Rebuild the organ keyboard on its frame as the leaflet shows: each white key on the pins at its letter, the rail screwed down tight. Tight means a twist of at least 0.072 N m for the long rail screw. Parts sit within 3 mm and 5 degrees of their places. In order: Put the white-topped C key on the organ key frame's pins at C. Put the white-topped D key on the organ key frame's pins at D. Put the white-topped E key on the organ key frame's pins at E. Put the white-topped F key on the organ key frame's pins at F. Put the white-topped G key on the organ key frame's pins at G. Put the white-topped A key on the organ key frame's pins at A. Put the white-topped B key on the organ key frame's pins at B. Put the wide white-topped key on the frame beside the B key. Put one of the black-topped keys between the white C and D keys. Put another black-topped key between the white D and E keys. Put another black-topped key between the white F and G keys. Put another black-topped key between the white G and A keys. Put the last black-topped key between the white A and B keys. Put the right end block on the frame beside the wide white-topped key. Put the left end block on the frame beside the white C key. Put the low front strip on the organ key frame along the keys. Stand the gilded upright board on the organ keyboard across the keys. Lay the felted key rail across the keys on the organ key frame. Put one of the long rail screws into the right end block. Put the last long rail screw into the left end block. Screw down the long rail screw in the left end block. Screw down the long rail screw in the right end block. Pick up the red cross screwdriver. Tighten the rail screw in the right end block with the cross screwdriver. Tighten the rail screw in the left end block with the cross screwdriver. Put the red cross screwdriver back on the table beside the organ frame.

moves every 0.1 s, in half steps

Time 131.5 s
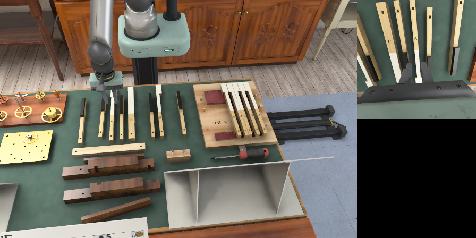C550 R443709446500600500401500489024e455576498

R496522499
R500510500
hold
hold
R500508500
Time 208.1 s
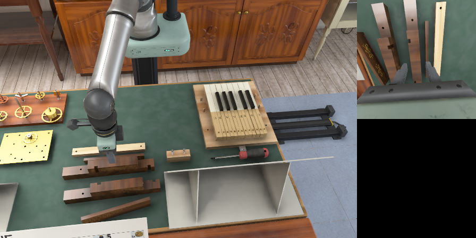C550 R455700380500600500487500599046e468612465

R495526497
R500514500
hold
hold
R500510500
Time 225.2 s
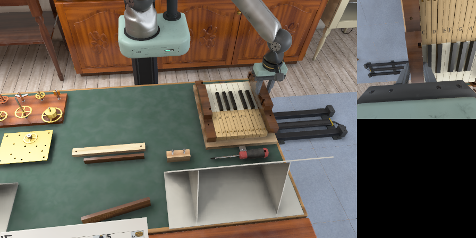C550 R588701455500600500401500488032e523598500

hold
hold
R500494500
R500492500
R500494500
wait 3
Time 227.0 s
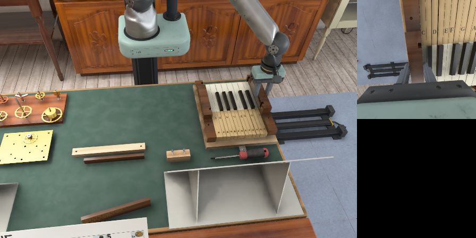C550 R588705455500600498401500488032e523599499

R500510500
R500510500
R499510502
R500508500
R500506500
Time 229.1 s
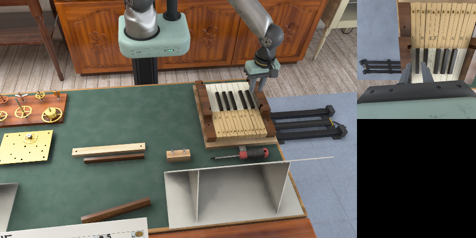C550 R577695450500600498403500476024e514592498

R403500458500470500500
R404500456500470500500
R406500457502470501500
R406500457502470501500
R404500456499470502500
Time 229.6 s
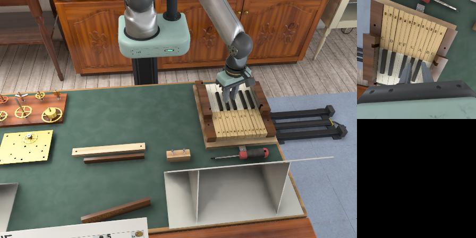C550 R551695438501600499414500449024e498586493

R406500457499470502500
R406500457502470501500
R404500456502470501500
R405500459500470500500
R407500458500470500500
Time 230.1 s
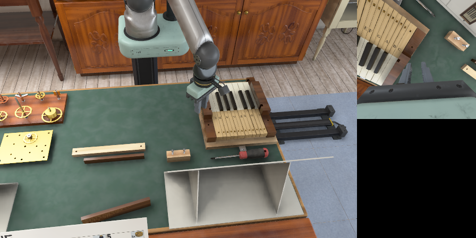C550 R524695426501600499433500426024e483585488

R406500457500470500500
R404500456500470500500
R404500456500470500500
R406500457502470501500
R406500457501470503500
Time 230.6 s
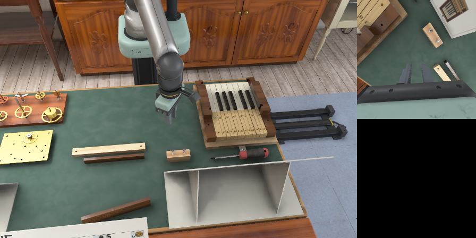C550 R498695413501600500457500410024e468587483

R406500457499470502500
R406500457500470500500
R404500456500470500500
R406502457500470500500
R409500459500470500500
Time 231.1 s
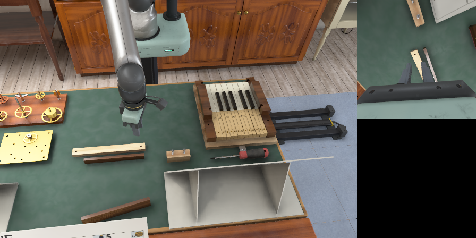C550 R471695401500600500485500401024e453594478

R417502462500468500500
R426506466500468500500
R437518471499476502500
R445534474499484502500
R458556481
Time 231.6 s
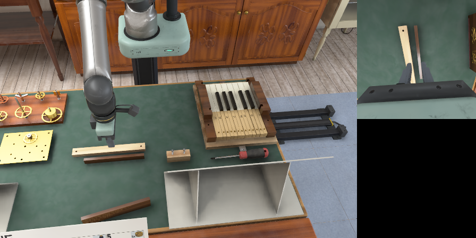C550 R452699391500600500510500401024e443603473

R472568488500498500500
R487554494
R497534498
R500516500
hold
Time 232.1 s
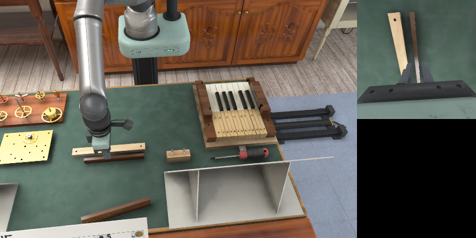C550 R448712390500600501511501401024e441611469

hold
hold
R500502500
R500512500e492508497
R500526500
R500532500500498500500
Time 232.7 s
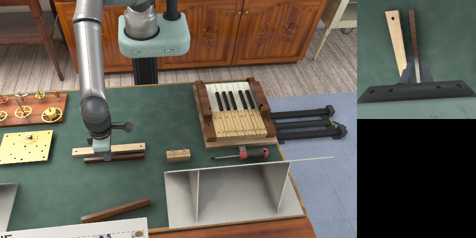C550 R448715390500600500511500401024e440612468

R502530501
R500516500
R500506500
hold
R500500500500500500476
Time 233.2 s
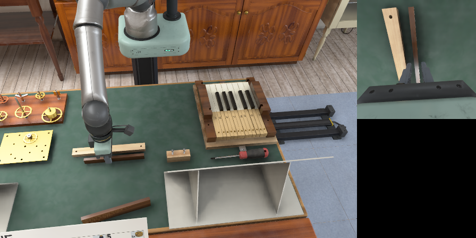C550 R448718390500600500512500401019e440614467

hold
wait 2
R500498500
R500488500
R500470500
R500444500
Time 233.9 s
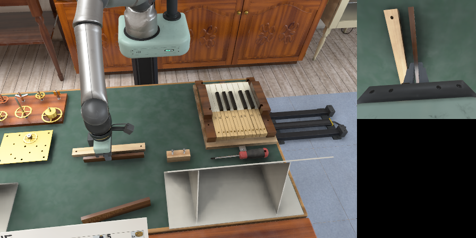C550 R448715390500600500512500401009e440613468

R502422501
R512420511
R526430523
R549456541
R568480556
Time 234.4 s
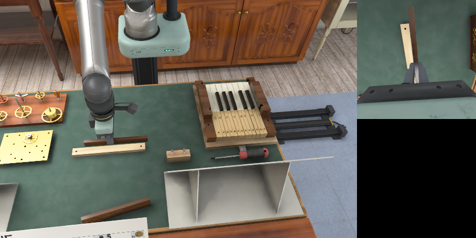C550 R454697395500600500512500401009e443599476

R577494565
R579498566
R580500567
R582500568
R582500568
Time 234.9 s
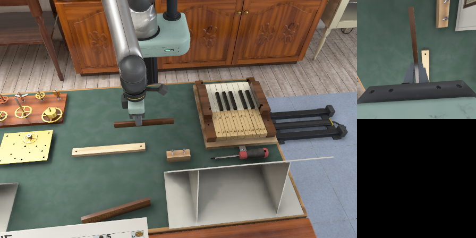C550 R476696414500600500512500401009e452587485

R582500568
R580500567
R580498567
R579498569
R579500569
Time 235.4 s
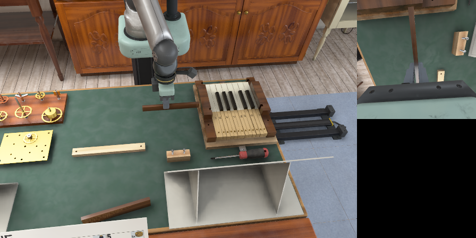C550 R498696433500600500512500401009e463579493

R580500567
R581500565
R580500567
R582498568
R581500570
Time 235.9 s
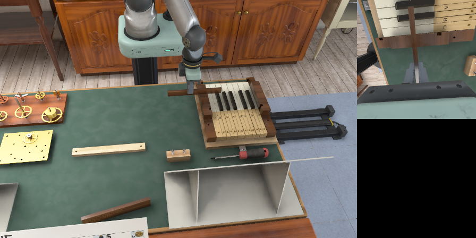C550 R520696452500600500512500401009e474575499

R579500569
R580500567
R580500567
R580500567
R577504565
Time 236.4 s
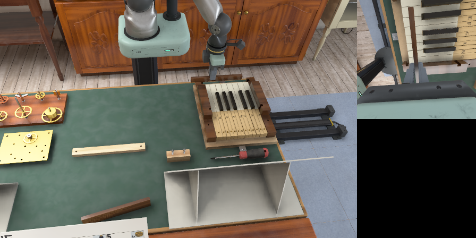C550 R542696472500600500512500401009e486575504

R561520552
R544536535
R522538517
R505532506
R501518503
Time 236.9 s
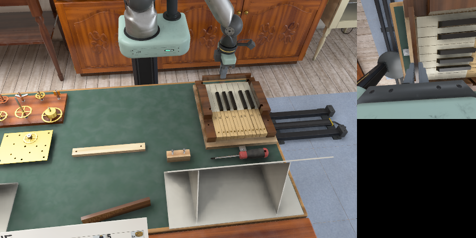C550 R552704480500600500512500401009e495579502

hold
hold
hold
R499500497
hold
R499502497
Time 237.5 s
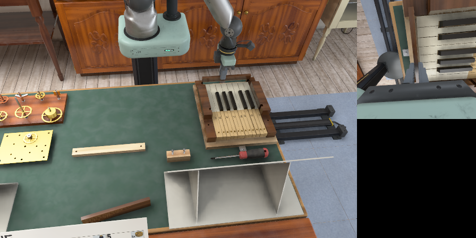C550 R552705480500600500512500401009e496579501

R500506500
R500510500
R500512500
R500512500
R499510502
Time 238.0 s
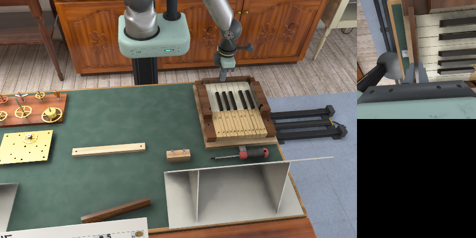C550 R552708480500600501512501401009e497581500

R500510500
R500512500
R500512500
R500510500
R500508500
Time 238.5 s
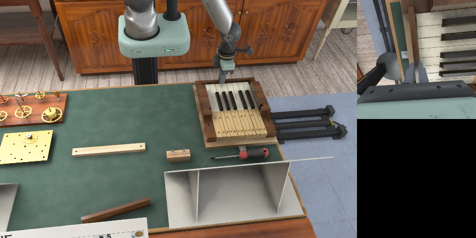C550 R552711480500600500512500401009e498582499

hold
hold
R500498500500500500514
R500500500500500500507
hold
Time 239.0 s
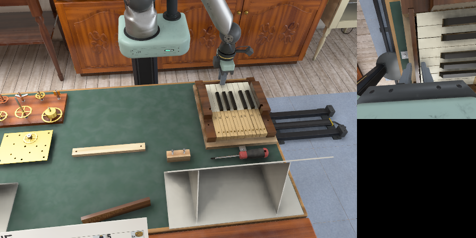C550 R552711480500600500512500401017e499582499

R500500500
hold
R500490500
R500478500
R498456499
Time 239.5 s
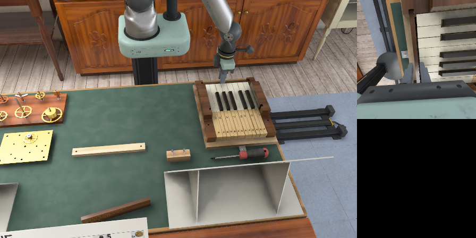C550 R552709480500600500512500401016e497581500

R498436496500500500515
R486436481497500501500
R472452464496498499500
R455474442494498498500
R442492426491496499500
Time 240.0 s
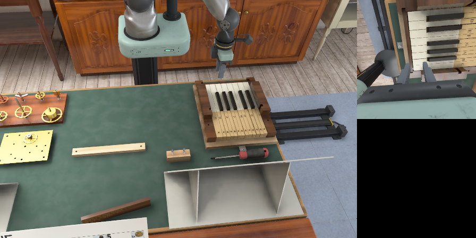C550 R546695472501600497513497401031e488575505

R436500420491496499500
R434500419491496499500
R436500417489496498500e460504480
R436502417489496498500e461506478
R434500419489496498500
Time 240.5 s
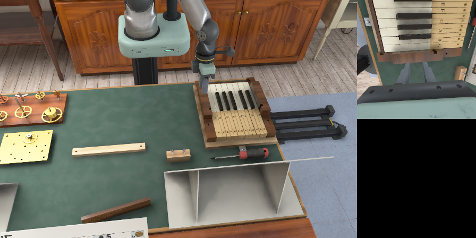C550 R529695449503599488517488402031e478575500

R434500419489496498500
R436500417489498498500
R434500416491498499500
R436498417491496499500
R434500419489496498500
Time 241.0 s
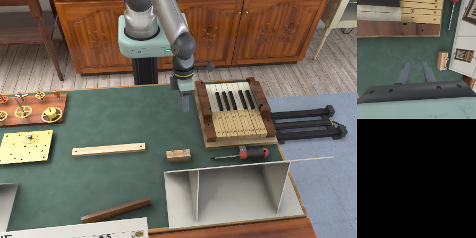C550 R511695426506598480520479404031e468579494

R434500419489496498500
R434500419489496498500
R436500417489498498500
R436500417489498498500
R434498419489496498500
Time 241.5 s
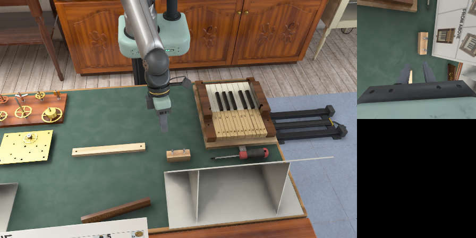C550 R493695403509595471522470407031e457585486

R434498419488496499500
R436498417488496499500
R437500418489496498500
R434500419489496498500
R434500419489496498500
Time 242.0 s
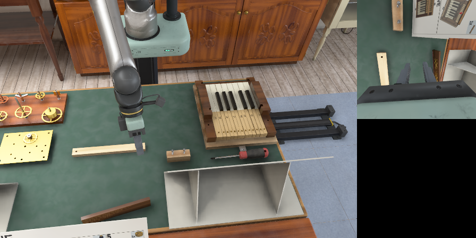C550 R475695379512592462525461412031e445597477

R434500419489498498500
R437498418489498498500
R440502418489496498500
R443512417489496498500
R455528423491498499500
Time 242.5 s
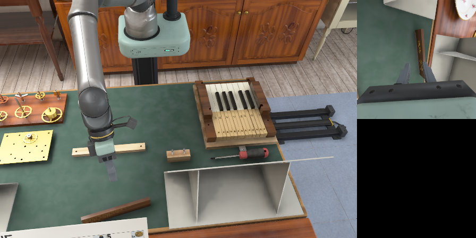C550 R458696356516588455527452416031e436616468

R478546434
R494548455497500501500
R503536475
R503516488
hold
